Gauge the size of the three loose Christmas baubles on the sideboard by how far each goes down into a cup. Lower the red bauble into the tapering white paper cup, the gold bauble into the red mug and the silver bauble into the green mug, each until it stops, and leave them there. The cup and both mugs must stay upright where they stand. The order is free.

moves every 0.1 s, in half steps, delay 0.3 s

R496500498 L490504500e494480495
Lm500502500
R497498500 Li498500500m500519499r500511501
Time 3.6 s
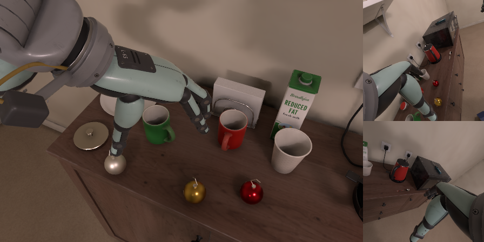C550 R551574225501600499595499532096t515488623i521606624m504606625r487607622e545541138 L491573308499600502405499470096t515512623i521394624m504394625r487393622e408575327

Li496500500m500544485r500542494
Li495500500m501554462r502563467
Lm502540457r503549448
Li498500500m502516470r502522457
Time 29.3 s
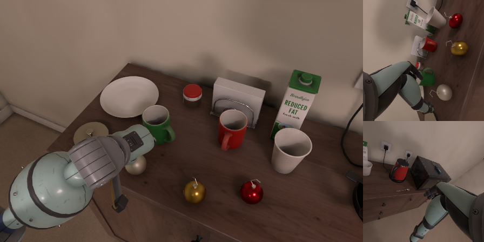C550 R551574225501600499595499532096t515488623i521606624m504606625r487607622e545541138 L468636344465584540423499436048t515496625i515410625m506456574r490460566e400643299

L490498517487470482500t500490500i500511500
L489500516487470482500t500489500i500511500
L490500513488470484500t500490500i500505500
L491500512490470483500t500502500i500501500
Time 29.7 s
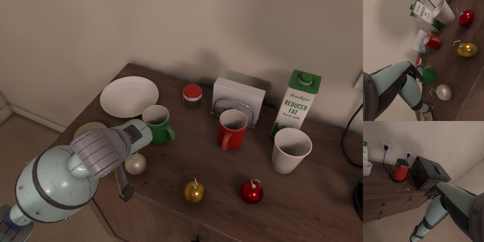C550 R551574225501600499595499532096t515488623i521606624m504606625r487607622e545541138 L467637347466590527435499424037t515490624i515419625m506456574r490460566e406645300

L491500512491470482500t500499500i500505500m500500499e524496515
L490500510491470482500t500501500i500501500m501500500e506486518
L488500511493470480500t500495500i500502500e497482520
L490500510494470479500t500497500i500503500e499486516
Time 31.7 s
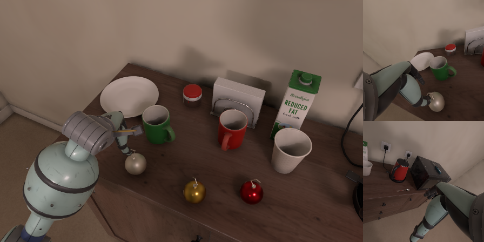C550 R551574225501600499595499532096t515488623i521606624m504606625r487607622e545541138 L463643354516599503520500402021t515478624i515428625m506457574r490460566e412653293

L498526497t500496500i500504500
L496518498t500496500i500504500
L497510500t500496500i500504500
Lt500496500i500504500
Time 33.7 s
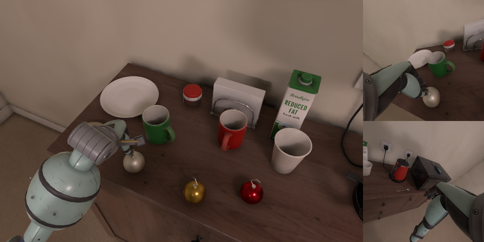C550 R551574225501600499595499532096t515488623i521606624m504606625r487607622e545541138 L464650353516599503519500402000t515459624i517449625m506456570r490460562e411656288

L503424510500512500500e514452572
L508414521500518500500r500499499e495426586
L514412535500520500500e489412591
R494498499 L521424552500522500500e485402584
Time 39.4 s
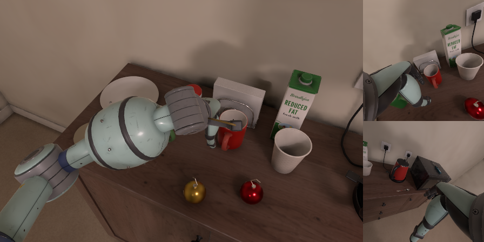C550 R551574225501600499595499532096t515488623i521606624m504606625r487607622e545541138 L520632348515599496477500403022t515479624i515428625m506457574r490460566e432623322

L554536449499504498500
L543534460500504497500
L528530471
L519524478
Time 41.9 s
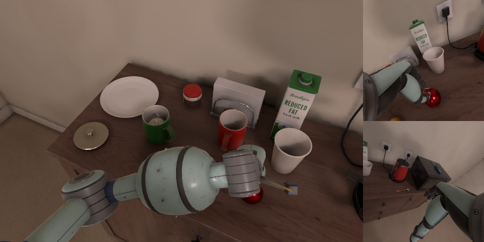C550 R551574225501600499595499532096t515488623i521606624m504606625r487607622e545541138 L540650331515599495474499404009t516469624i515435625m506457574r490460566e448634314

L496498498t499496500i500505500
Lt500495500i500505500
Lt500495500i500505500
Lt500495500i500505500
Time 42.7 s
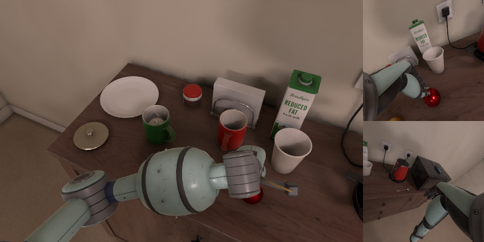C550 R551574225501600499595499532096t515488623i521606624m504606625r487607622e545541138 L540650331515599495474499404000t515459625i516445626m506457574r490460566e448634314

Lt500495499i500505499m500500497r500500497
L497496500m500500497r500500497
L498480501m500500497r500499498
L500462503e532482506
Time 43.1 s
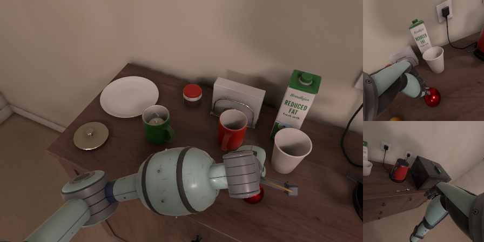C550 R551574225501600499595499532096t515488623i521606624m504606625r487607622e545541138 L540650331515599495474499404000t515458624i517446625m506456572r490460564e448634314

L506438511500508500500
L514422519500516500500t501494498i501505498r500500499
L525414526499524498500
L531414532499528498500m500500499
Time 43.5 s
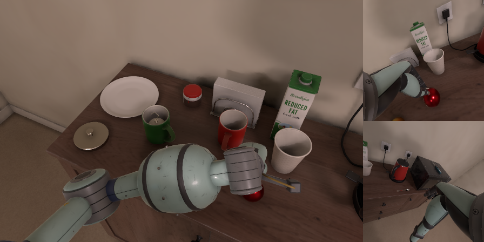C550 R551574225501600499595499532096t515488623i521606624m504606625r487607622e545541138 L540644331515599495473499404000t515458625i516447626m506456568r490459561e450631316

L544422542500530500500
L557436552500532500500r500499499
L562458556499530498500i501506498
L562476556500526497500t501494498
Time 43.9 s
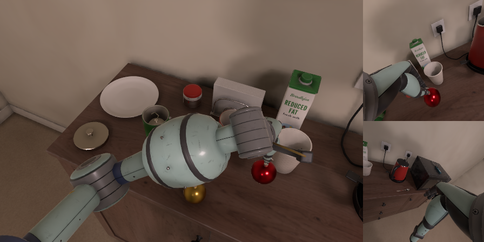C550 R551574225501600499595499532096t515488623i521606624m504606625r487607622e545541138 L547627338514599492456499410000t515457624i517447626m506456568r490459561e458621319

L556490551502520499500m500499499r500500499
L548496544502516499500
L537500532
L523502520500504497500
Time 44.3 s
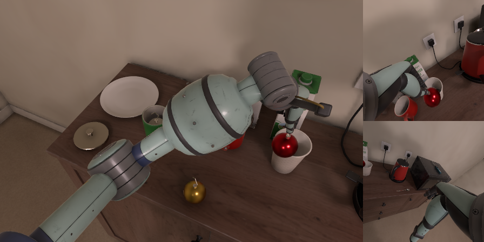C550 R551574225501600499595499532096t515488623i521606624m504606625r487607622e545541138 L560619350512599489439498421000t515457624i517447625m506456567r490458560e470612319

L510502510
L501500502502500499500
hold
L495500496
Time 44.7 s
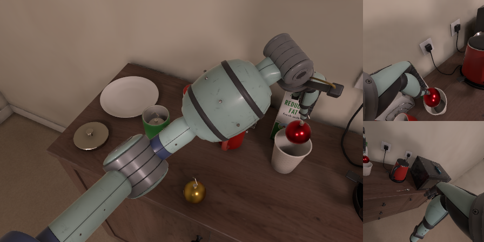C550 R551574225501600499595499532096t515488623i521606624m504606625r487607622e545541138 L567619356511599488434498425000t515457624i517447626m506455567r490458559e475608317

L495504496
L496514498
L494528499
L493544498
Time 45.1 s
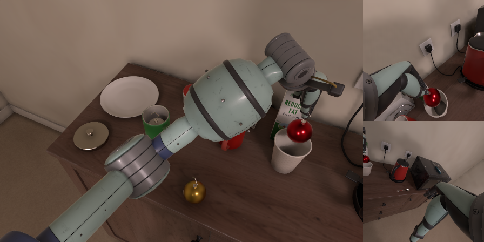C550 R551574225501600499595499532096t515488623i521606624m504606625r487607622e545541138 L568619356511599488434499425000t515457624i517447626m506455567r490458559e475609317

L495556496
L498564497
L498570497
L496568498
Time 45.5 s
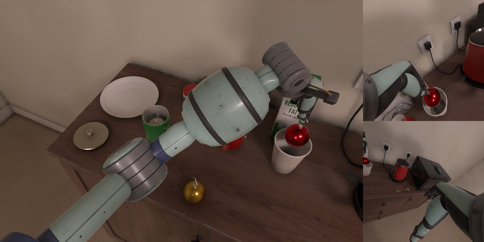C550 R551574225501600499595499532096t515488623i521606624m504606625r487607622e545541138 L567627356511599488434499425000t515457624i517447625m506455567r490458559e473613317

L494558499
L493544498
L493534498
L495522496
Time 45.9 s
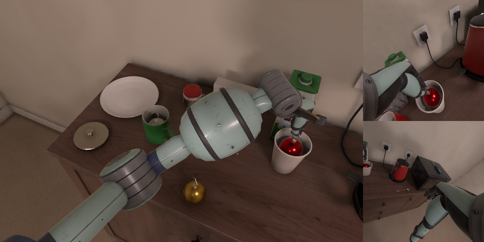C550 R551574225501600499595499532096t515488623i521606624m504606625r487607622e545541138 L568641356511599488434499425000t515457624i517447625m506455567r490458559e471620315

L495516496
L496506498
hold
L496498498
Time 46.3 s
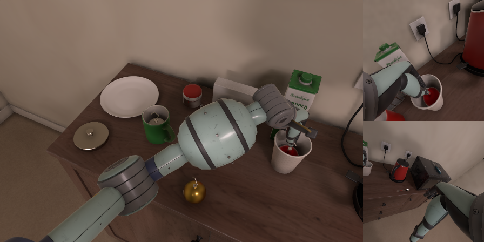C550 R551574225501600499595499532096t515488623i521606624m504606625r487607622e545541138 L567648356511599488434499425000t515457624i517447625m506455567r490458559e469622314

hold
hold
hold
Lt501497499i500503499
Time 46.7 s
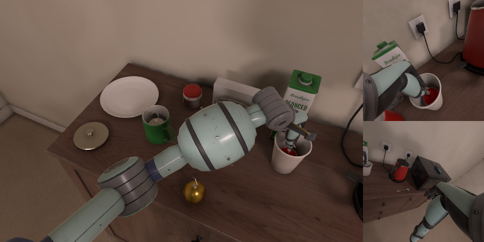C550 R551574225501600499595499532096t515488623i521606624m504606625r487607622e545541138 L567649356511599488434499425000t515457624i517447625m506455567r490458559e469622314

L496496501t500501500i500501500
Li500499500
hold
Lt500500499i500499500
Lt500501500i500498500
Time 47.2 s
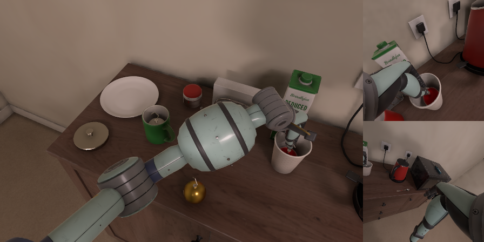C550 R551574225501600499595499532096t515488623i521606624m504606625r487607622e545541138 L567648356511599488434499425000t515458625i516446626m506455567r490458559e469622314

L496494498t500506500i499495500
L496490498t500509500i499492499m500501503r500501503
L494482499t500512500i499490500m500502504r500501505
L493472498t500512500i499489500m500501504r500501505
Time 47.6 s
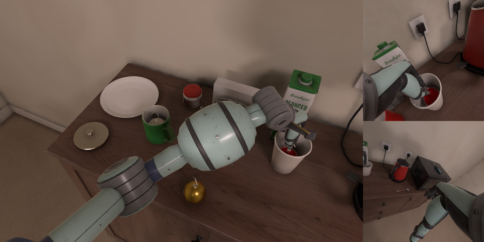C550 R551574225501600499595499532096t515488623i521606624m504606625r487607622e545541138 L567648356511599488434499425000t515459624i516445626m506455567r490458559e469622314

L489452496t500511500i499490500m500501503r500501504e522472503
L481438492500502500500m500500502
L452438483502506503500i500497500m500500502
L424450472504508505500m500499502
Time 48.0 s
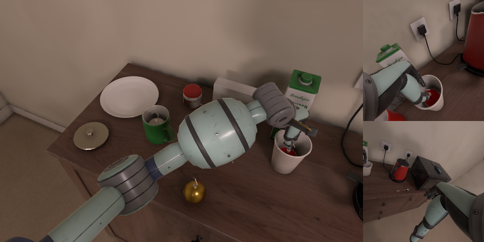C550 R551574225501600499595499532096t515488623i521606624m504606625r487607622e545541138 L567644356512599488434499425013t515473624i515433625m506457571r490459564e469620316

L402474466504510505500
L395492464504512505500
L391500462505514506500
L390500460505514506500
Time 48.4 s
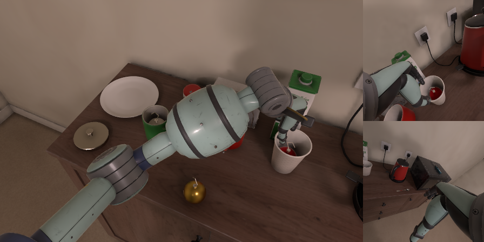C550 R551574225501600499595499532096t515488623i521606624m504606625r487607622e545541138 L556632352509599491431500428021t515478624i515428625m506457573r490460566e457619321

L389502459505514506500
L390506457505512506500
L397516460505512506500e418494497
L406524465504512505500e446532478
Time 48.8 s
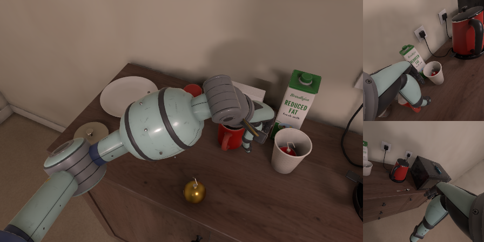C550 R551574225501600499595499532096t515488623i521606624m504606625r487607622e545541138 L534632344505600495424500435021t515478624i515428625m506456574r490460566e434618325

L420532473502508506500e462556469
L432538476501506504500e469550468
L447538480502506503500
L460534483
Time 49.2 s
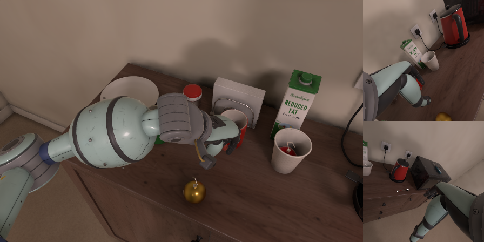C550 R550574225501600499595499532096t515488623i521606624m504606625r487607622e545541138 L515635337501600499419501441021t515478624i515428625m506456574r490460566e416622321

L474522489
L486508495
hold
hold
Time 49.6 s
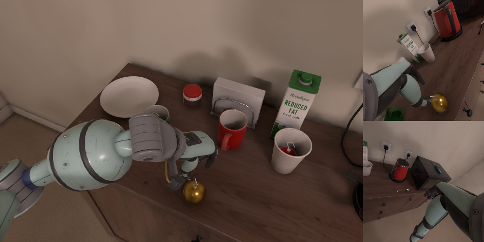C550 R551574225501600499595499532096t515488623i521606624m504606625r487607622e545541138 L505642333500600501417500444021t515478624i515428625m506456574r490460566e408629315

L497502500
L498512497t501496500i500503500
L498522494498500501500t501495500i500504500
L496526495i500504500
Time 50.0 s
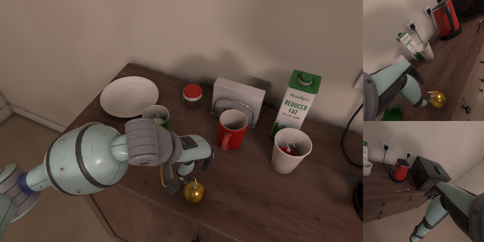C550 R551574225501600499595499532096t515488623i521606624m504606625r487607622e545541138 L505643333499600501417500444021t515478624i515428625m506456574r490460566e408629315

L496524498t500496500i500505500
L496516498t500497500i500505500
L496508498t500497500i500505500
Lt500497500i500505500
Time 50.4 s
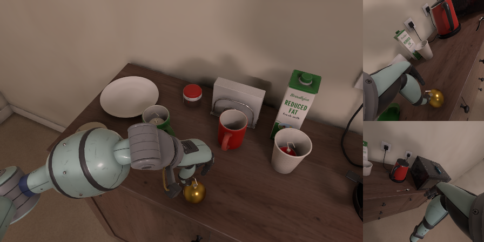C550 R551574225501600499595499532096t515488623i521606624m504606625r487607622e545541138 L505647333498600500417499444014t515474624i515432625m506456574r490460566e407631313

Lt499496500i500505500
Li500505500
Lt500496500i501505500
Lt500496500i501505500
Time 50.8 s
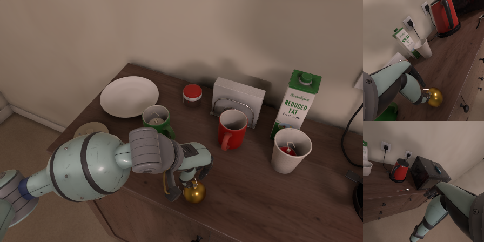C550 R551574225501600499595499532096t515488623i521606624m504606625r487607622e545541138 L505649333498600500417499444008t515470624i515438626m506456574r490460566e407631313

Lt500496500i500505500
Lt500496500i500505500
Lt500496500i500505499
Lt500496500
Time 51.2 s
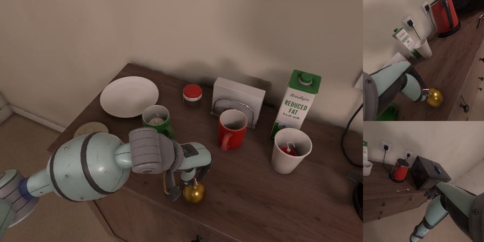C550 R551574225501600499595499532096t515488623i521606624m504606625r487607622e545541138 L505649333498600500417499444000t515465624i516444626m506456574r490460566e407631313

Lt500498499
Lt501496498i501504499m500500498r500499498
Lm500500497r500500497
Li501504499m500500497r500500497
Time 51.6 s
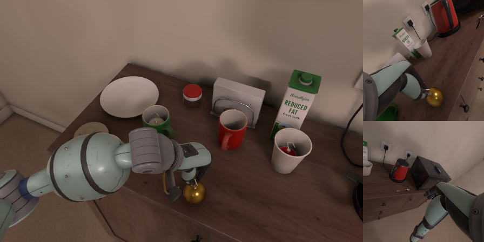C550 R551574225501600499595499532096t515488623i521606624m504606625r487607622e545541138 L505649333498600500417499444000t515462625i517448625m506456574r490460566e407631313

L496496498m500500497r500499497
L496480501
L499460506m500500498
L507442520
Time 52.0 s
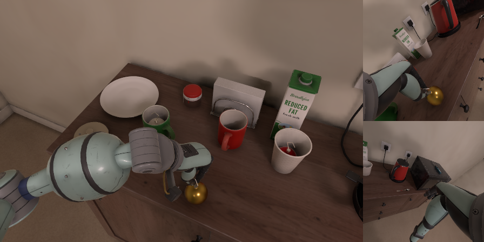C550 R551574225501600499595499532096t515488623i521606624m504606625r487607622e545541138 L505649333498600500417499444000t515461624i517449625m506456571r490460562e407631313

L514430532
L524420545
L530422553
L535432566
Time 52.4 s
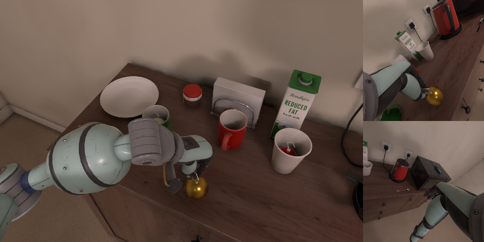C550 R550574225501600499595499532096t515488623i521606624m504606625r487607622e545541138 L506640335499600500417499444000t515461624i517450625m506456569r490459561e411625318

L538450574
L539466578
L543478577t500496499i500504499m500500499r500500499
L548488577
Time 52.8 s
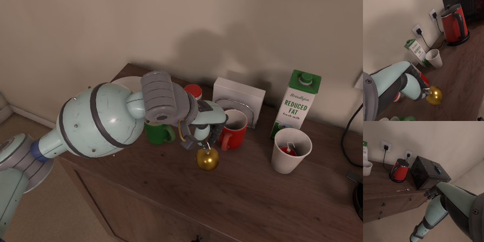C550 R551574225501600499595499532096t515488623i521606624m504606625r487607622e545541138 L514625348498600500417498444000t515461624i517450625m506456568r490459561e420611326

L551494574t501495499m500500499r500500499
L547498569t501494499i501504499m500500499r500500499
L540502560
L529504546
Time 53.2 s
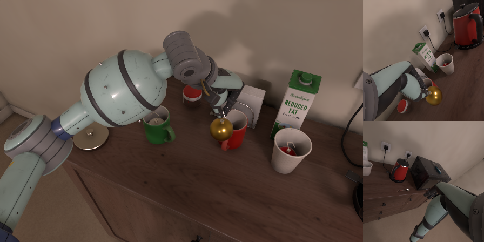C550 R550574225501600499595499532096t515488623i521606624m504606625r487607622e545541138 L524621365498600499417498444000t515462624i517450625m506456568r490459560e435608328

L521504532
L509502516
L502500503
hold
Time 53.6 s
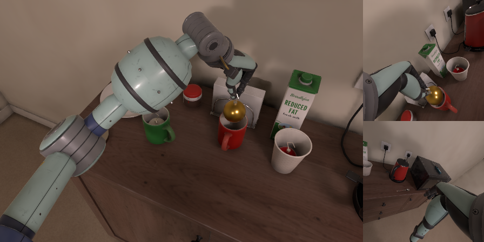C550 R551574225501600499595499532096t515488623i521606624m504606625r487607622e545541138 L532621377498600499417498444000t515460624i517450625m506456567r490459559e447607328

hold
hold
hold
L493514500
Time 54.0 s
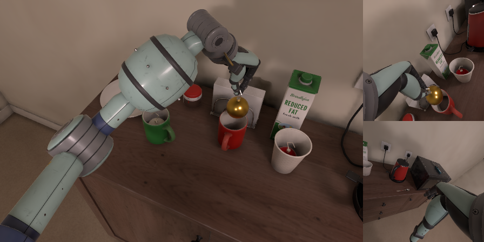C550 R551574225501600499595499532096t515488623i521606624m504606625r487607622e545541138 L534621379498600500417498444000t515460624i517450625m506456567r490459559e448607327

L490530500
L490548500
L492556499
L493564498
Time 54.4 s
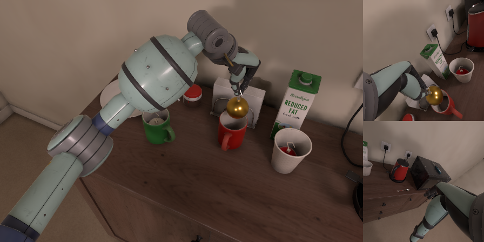C550 R551574225501600499595499532096t515488623i521606624m504606625r487607622e545541138 L533623379498600500417499444000t515460624i517450625m506456567r490459559e447608327

L496566498
L496560498
L495552496
L493544498
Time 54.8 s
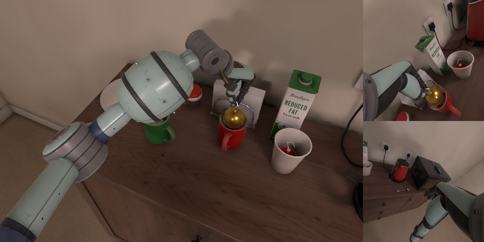C550 R550574225501600499595499532096t515488623i521606624m504606625r487607622e545541138 L533635379498600500417499444000t515460624i517450625m506456567r490459559e444613326

L493536498t502495498i500505498
L494526499
L494516499
hold
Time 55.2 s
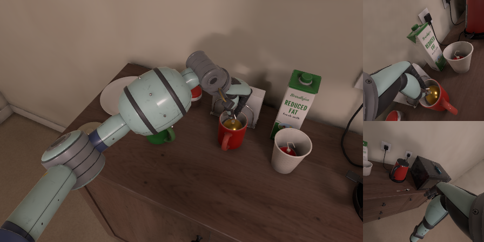C550 R551574225501600499595499532096t515488623i521606624m504606625r487607622e545541138 L533646379498600500417499444000t515460624i517450625m506456567r490459559e442617325

hold
L496498498t499497499i501505498
hold
Lt499499500i500501500m500500502r500500501
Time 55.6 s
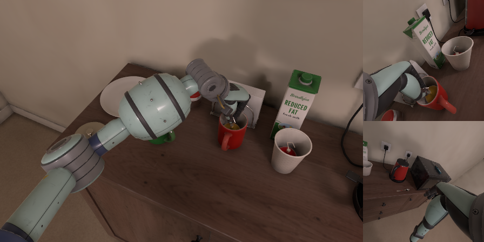C550 R551574225501600499595499532096t515488623i521606624m504606625r487607622e545541138 L533649379498600500417499444000t517459623i517451625m506456567r490459559e442617325

Lt500501500i500497500m500500504r500501504
L494498499t500503500i499494500m500500505r500501505
Lt500507500i498489501m500500505r500501505
L496496498t500509501i498486501
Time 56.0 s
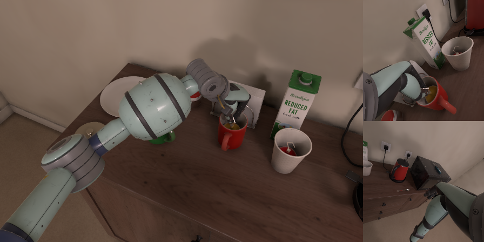C550 R551574225501600499595499532096t515488623i521606624m504606625r487607622e545541138 L533649379498600500417499444000t515461624i517450625m506456568r490459560e442617325

L496498498t500511501i499489500
L496498498t500511500i500491499
L494498499t500510500i500492499
L494494499t500506500
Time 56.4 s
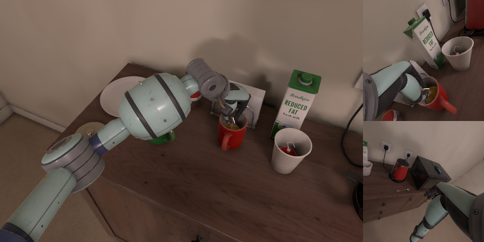C550 R551574225501600499595499532096t515488623i521606624m504606625r487607622e545541138 L533648379498600500417499444007t515469624i515438626m506456574r490460565e443617325

L494484499t500502500
L494474499t500499500
L496460498
L495446496
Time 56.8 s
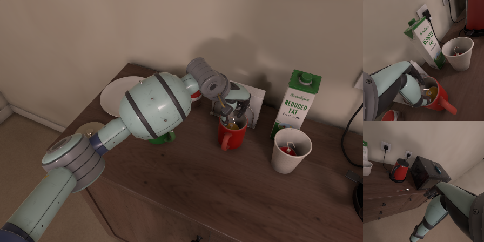C550 R551574225501600499595499532096t515488623i521606624m504606625r487607622e545541138 L533648379498600500417498444022t515479625i515429625m506456574r490460566e443617325

L486428488
L478416477
L466416461
L457424447
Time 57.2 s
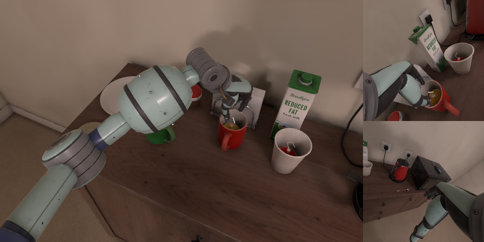C550 R551574225501600499595499532096t515488623i521606624m504606625r487607622e545541138 L533638379498600500417499444021t515478625i515429625m506456574r490460566e443613326

L453444441
L452462443
L457476453
L465484464
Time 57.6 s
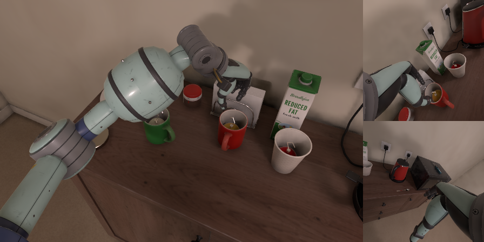C550 R551574225501600499595499532096t515488623i521606624m504606625r487607622e545541138 L526622370499600501417499444021t515478625i515429625m506456574r490460566e435608328

L478492481
L487498492
hold
hold
